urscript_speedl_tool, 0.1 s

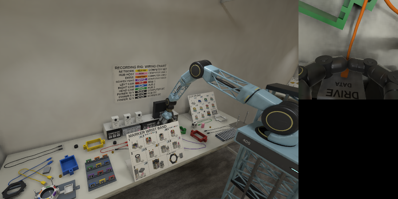R 213 809 1260, -5 99 8, -83 0 -56, 0, tips 0 -13 160, 30 96 175, 0 7 161, -30 97 175. Base. Camera 1636, 2 39 92, 100 -5 0

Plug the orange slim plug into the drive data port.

speedl(in_tool([0.010, 0.005, -0.002, 0.00, 0.00, 0.00]), a=5)
rq_move(244)
set_thumb([0.000, -0.061, 0.020])
set_index([0.000, 0.045, -0.037])
set_middle([0.000, 0.100, 0.030])
set_ring([0.000, 0.072, -0.047])
set_base([0.000, 0.000, 0.00])
